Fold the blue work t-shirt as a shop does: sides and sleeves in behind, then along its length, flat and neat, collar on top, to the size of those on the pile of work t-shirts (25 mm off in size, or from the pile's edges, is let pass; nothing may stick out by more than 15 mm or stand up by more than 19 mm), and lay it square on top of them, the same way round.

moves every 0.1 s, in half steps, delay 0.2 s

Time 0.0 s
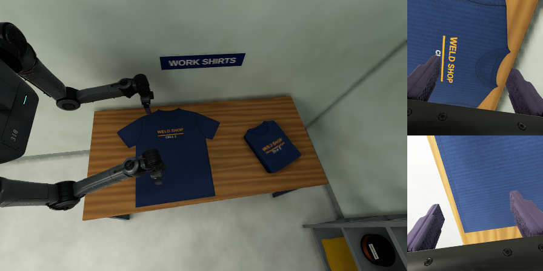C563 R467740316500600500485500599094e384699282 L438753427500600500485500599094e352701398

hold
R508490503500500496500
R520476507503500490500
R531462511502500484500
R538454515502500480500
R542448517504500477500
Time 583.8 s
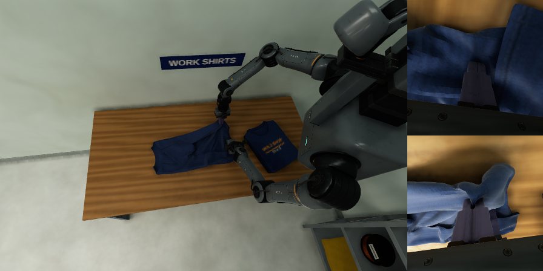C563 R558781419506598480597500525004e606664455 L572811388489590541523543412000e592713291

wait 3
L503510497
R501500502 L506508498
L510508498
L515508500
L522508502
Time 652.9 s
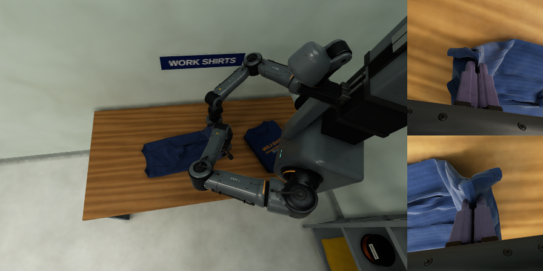C563 R541775405508600502596492525007e582673448 L553775361508600502404508474004e516679298

R474468494503500492500e463462474 L474468494501500493500
R476472495501500493500e469462476 L478472494501500493500
R480474493501500493500e470458475 L478476494501500493500
R482478494502500495500e472468475 L481480497502500495500
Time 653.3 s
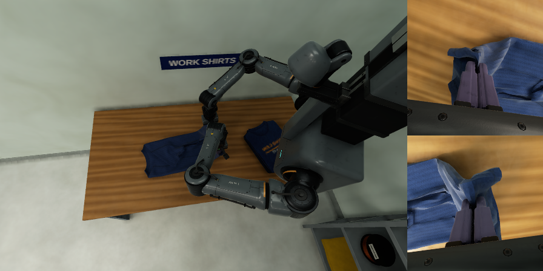C563 R536768403513599504596486525007e574665443 L547768359513599504404513475004e513675292

R483482496500500496500e482478482 L485482495500500496500
R491490499e489488489 L493490499501500497500
hold
L500500500
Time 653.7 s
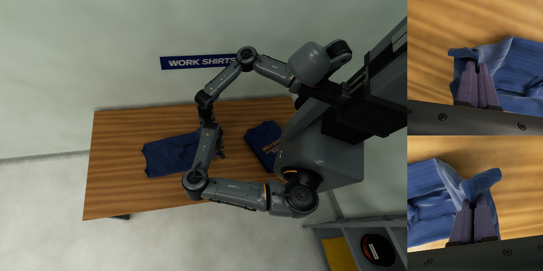C563 R532763402517598504595483525007e570660439 L543763358517598504405517475004e512673289

hold
hold
hold
hold
hold
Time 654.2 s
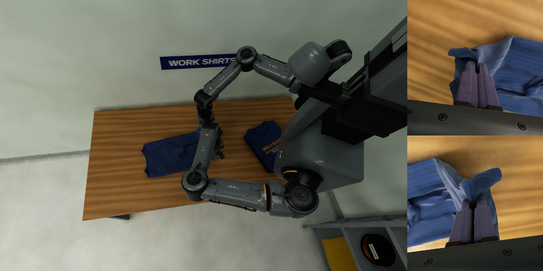C563 R532763402517598504595483525007e570659439 L543763358517598505405517475004e512673288

R493494499 L494494500
R487488499e489482489 L488486498
R481482497e485470485 L481482497e493472499
R480480498e487474484 L480480498e491460504
R477480496e486474482 L477478496
R474480495e482470477 L476478495
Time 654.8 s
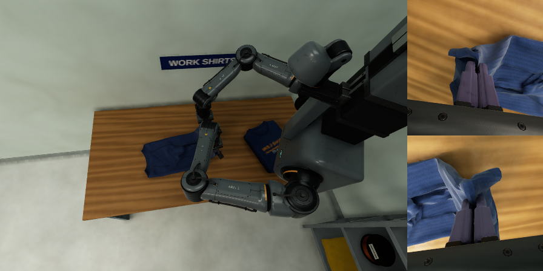C563 R529760402517598504595483525007e568655436 L540760358516599505405517475004e510667288

R472480496 L474480494
R472480494 L471482497
R474484495 L472484496
R474486495 L474486495498502501500e496474495
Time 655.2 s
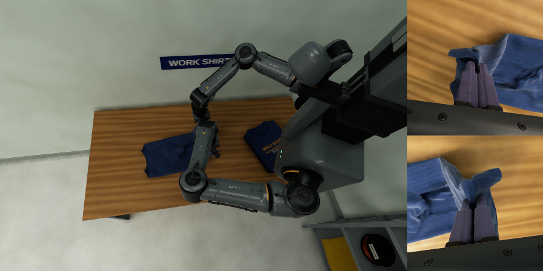C563 R523756401517598504595483525007e565650432 L535756357517598505405517475004e509664286

R477488496 L476488495e496466500
R481490497 L481490497e497474499
R490494497 L490494497e499488498
hold
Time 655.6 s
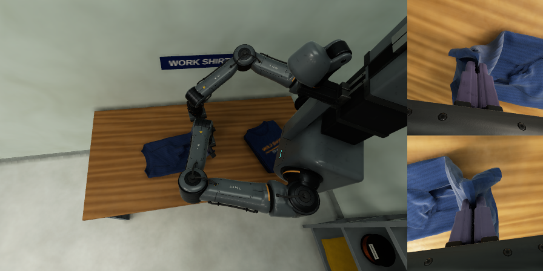C563 R518753400517598504595483525007e562649428 L529753356516599504404517476004e509658285

hold
hold
hold
hold
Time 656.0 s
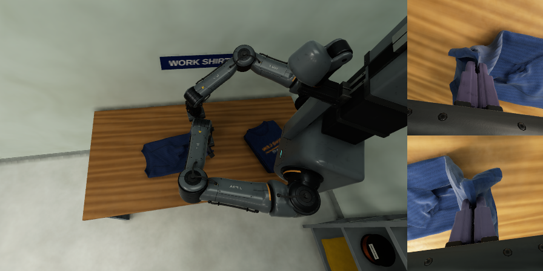C563 R517753400517598504595483525007e562649427 L528752356516599504405517476004e509658285

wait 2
B504503500
B514510500
B526518500
B534524500
B535525500
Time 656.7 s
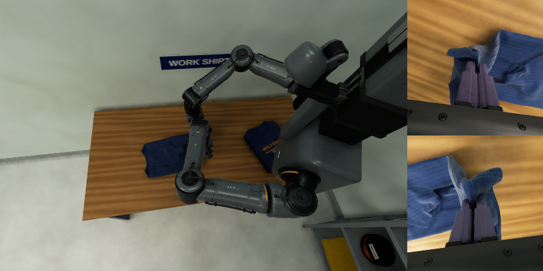C563 R511753398517598504595483525007e556649426 L522753354516599504404517476004e502658284

B527519500
B513509500
hold
hold
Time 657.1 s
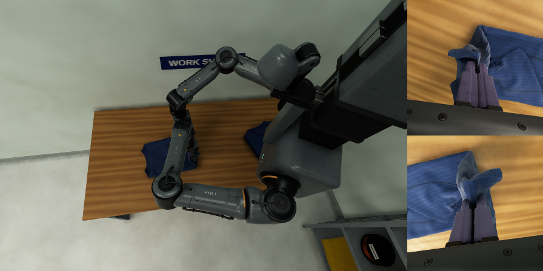C563 R495752394517599504595483525007e541649422 L507752350516599504404517476004e488658280

hold
R496498500
hold
hold
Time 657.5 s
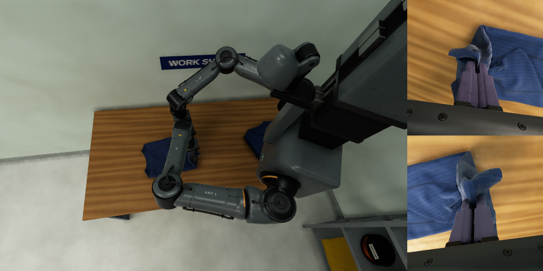C563 R497752395517598504595483525007e542649423 L508752351516599504404517476004e489658280

hold
hold
hold
hold
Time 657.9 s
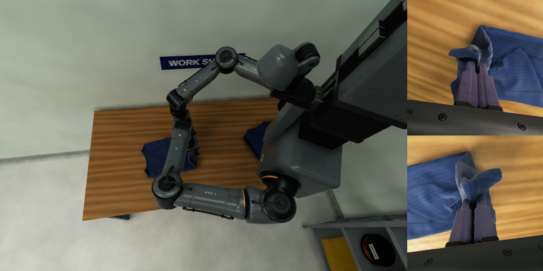C563 R497752395517598504595483525007e542649423 L508752351516599504404517476004e488658280

hold
hold
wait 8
R503500501 L503500501 B501500500
R505500502 L505500502 B502501500
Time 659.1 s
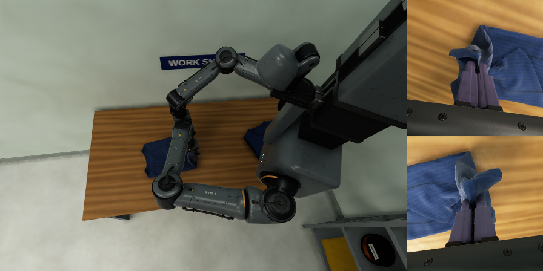C563 R497752395517598504595483525007e542649423 L508752351516599504404517476004e488658280

R507500501 L507500501 B503502500
R509500501 L509500501 B503503500
R509500501 L512500502 B504503500
R512498502 L512500504 B505503500
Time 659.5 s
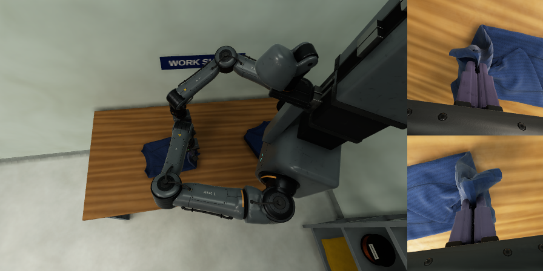C563 R497753395517598504595483525007e542649424 L508752351516599504404517476004e487658280

R514498503 L512498504 B506504500
R515500505 L516498502 B507505500
R516500502 L518500501 B508505500
R519500503 L519500505 B508505500
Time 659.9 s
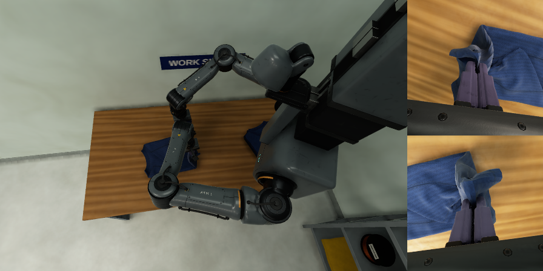C563 R497753395517598504595483525007e540649426 L509752351516599504404517476004e484659281

R521500504 L520500507 B509506500
R524500505 L521500504 B509506500
R521500504 L523500504 B510506500
R524500505 L526500505 B511507499
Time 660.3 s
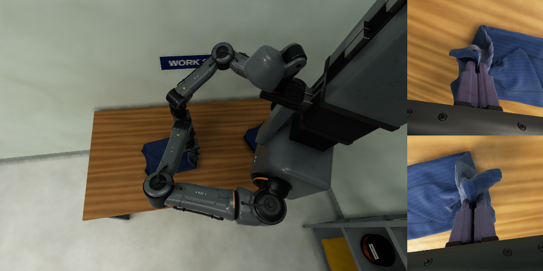C563 R497752395517599504595483525007e538648429 L508752351516599504404517476004e480659281

R526500506 L526500505 B511508499
R528500504 L526500505 B511508500
R530500505 L530500505 B512508500
R531500507 L531500507 B513508500
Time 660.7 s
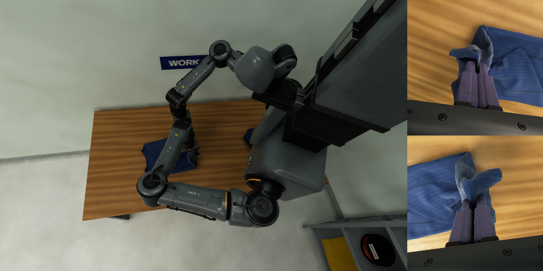C563 R497752395517599504595483525007e535648432 L509752351516599504404517476004e475661282

R529500508 L529500508 B513508500
R530500505 L530500505 B513509500
R532500504 L532500504 B514509500
R530500505 L530500505e505502517 B514509500
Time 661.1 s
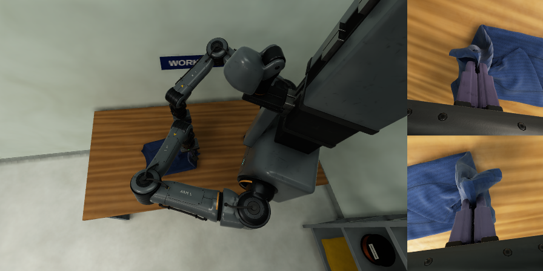C563 R497753395517598504595483525007e532648435 L509752351516599504404517476004e469662284

R532500509 L532500509e505500517 B514509500
R533500508 L533500508e506502521 B514509500
R533500506 L535500505 B514509500
R533500506 L533500506 B514509499
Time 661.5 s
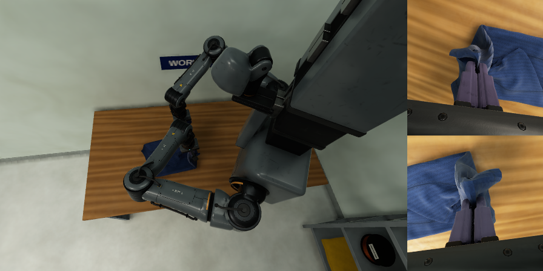C563 R497753395517599504595483525007e529648438 L509752351516599504404517476004e463663287

R533500506e517494515 L533500506 B514510499
R533500508 L533500506 B514510500
R530498505 L532498504 B514509500
R533500506 L533498506 B514509500
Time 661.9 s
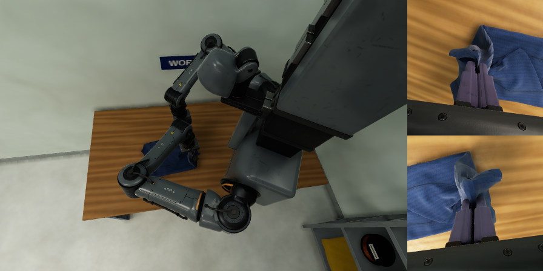C563 R497753395517599504595483525007e526647440 L508753351516599504404517476004e458664290

R532500509 L532500509 B514509500
R531500507 L531500507 B513509500
R530500505 L531500507 B513508500
R530500505 L530500505 B513508500
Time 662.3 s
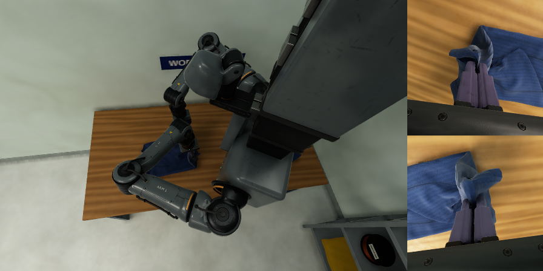C563 R497752395517599504595483525007e523647442 L508752351516599504404517476004e453666293

R528500506 L528500506 B512508500
R526500505 L526500505 B512508500
R528500504 L528500504 B511508500
R525500507 L524500505 B511507499
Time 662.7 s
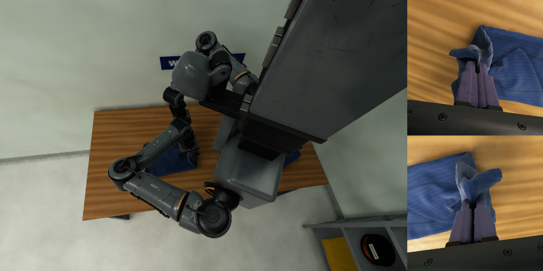C563 R497753395517598504595483525007e521648444 L508752351516599504404517476004e448667296

R524500505 L524500505 B510506499
R524500505 L522500506 B509506500
R520500502 L521498504 B509506500
R518500501 L519500503e508496514 B508506500
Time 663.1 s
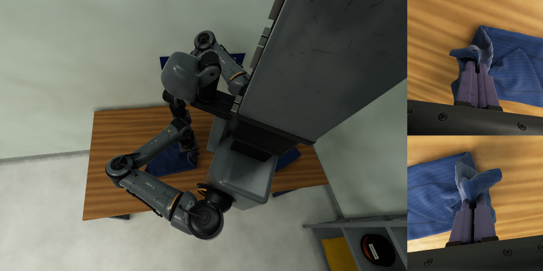C563 R497752395517598504595483524007e520648445 L508752351516599504404517476004e446668299

R517500504 L517500504 B508505500
R517500504 L516500502 B507504500
R514500503 L513500501 B506504500
R512498502 L512500502 B505504500
